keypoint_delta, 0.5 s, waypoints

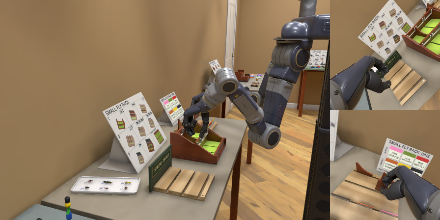R 192 480 1713, -19 94 -29, -90 -5 43, 1, tips 15 38 123, 23 54 125, 6 54 125, -9 40 61, -21 40 55. L 114 357 982, 0 100 0, 81 0 -59, 24, tips 15 -27 124, 23 -66 126, 7 -66 125, -10 -40 66, -22 -39 59. Base. Camera 576, 0 26 96, 100 0 0

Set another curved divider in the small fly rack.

R505461402472500518487500524t502518493i498492497m499491496r499500497l499501497 L500500499504501498496501503t500501500i499499500r500500499l500500500
